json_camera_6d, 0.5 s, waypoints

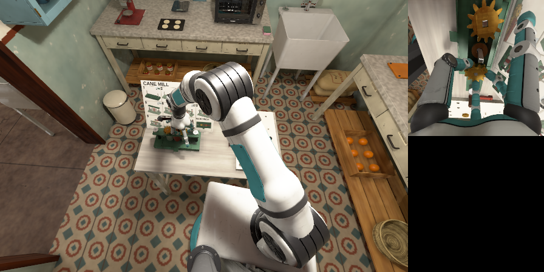R -118 -28 954, -1 50 87, 79 -53 31, 39, tips 0 -23 145, 100 -33 140, 17 21 145, -20 26 146, -89 -29 145. Base. Camera 926, 0 -50 -87
{"arm": {"position": [-0.118, -0.028, 0.954], "rotation": [-0.618, -0.684, 0.387, 0.786, -0.535, 0.311], "gripper": 0.039, "thumb": [0.000, -0.023, 0.145], "index": [0.100, -0.033, 0.140], "middle": [0.017, 0.021, 0.145], "ring": [-0.020, 0.026, 0.146], "little": [-0.089, -0.029, 0.145]}, "base": [0.000, 0.000, 0.000]}

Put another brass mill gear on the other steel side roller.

{"arm": {"position": [-0.118, -0.027, 0.954], "rotation": [-0.618, -0.684, 0.388, 0.786, -0.534, 0.311], "gripper": 0.043, "thumb": [0.000, -0.025, 0.145], "index": [0.100, -0.032, 0.140], "middle": [0.019, 0.023, 0.146], "ring": [-0.021, 0.028, 0.146], "little": [-0.089, -0.029, 0.145]}, "base": [0.000, 0.000, 0.000]}
